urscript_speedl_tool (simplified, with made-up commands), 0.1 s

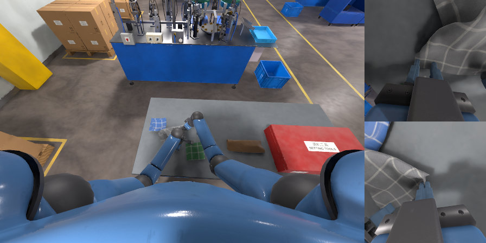R 34 845 466, -27 95 18, 70 7 71, 2. L -27 866 315, 0 100 0, 36 0 93, 30. Base. Head 0 58. Camera 1682, 0 85 53, 100 0 0

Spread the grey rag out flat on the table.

right: speedl(in_tool([0.000, 0.000, 0.000, 0.00, 0.00, 0.00]), a=5)
right: rq_move(255)
left: speedl(in_tool([0.000, 0.000, 0.011, 0.00, 0.00, 0.00]), a=5)
left: rq_move(174)
set_base([0.000, 0.000, 0.00])
set_head([0.00, 0.00])
